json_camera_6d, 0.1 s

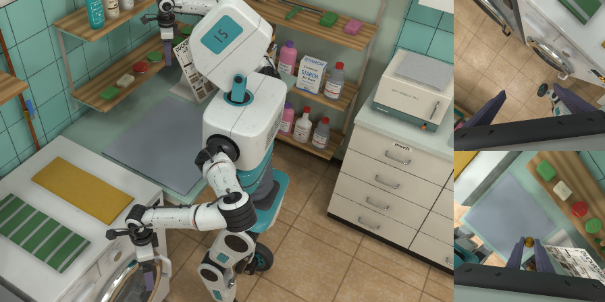R -244 -379 1927, -4 70 71, -14 -71 69, 26. L -255 370 1465, -4 71 70, -29 -68 67, 128. Base. Camera 2254, 5 -71 -71
{"right": {"position": [-0.244, -0.379, 1.927], "rotation": [-0.990, 0.067, -0.128, -0.138, -0.709, 0.692], "gripper": 0.026}, "left": {"position": [-0.255, 0.370, 1.465], "rotation": [-0.957, 0.172, -0.234, -0.287, -0.683, 0.672], "gripper": 0.128}, "base": [0.000, 0.000, 0.000]}

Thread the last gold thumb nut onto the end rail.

{"right": {"position": [-0.244, -0.379, 1.928], "rotation": [-0.990, 0.066, -0.128, -0.137, -0.708, 0.693], "gripper": 0.000}, "left": {"position": [-0.255, 0.369, 1.466], "rotation": [-0.957, 0.172, -0.234, -0.287, -0.682, 0.672], "gripper": 0.128}, "base": [0.005, 0.000, -0.063]}
